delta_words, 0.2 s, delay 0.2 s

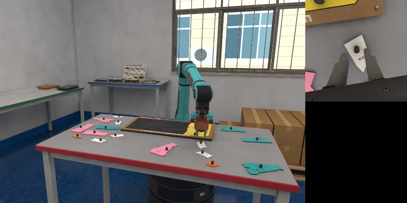R 254 427 1127, 0 100 0, 97 0 -23, 29. Base. Camera 477, 0 21 98, 100 0 0

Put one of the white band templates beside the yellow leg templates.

R right 1 down 28 near 1 tipaway 0 B500500500
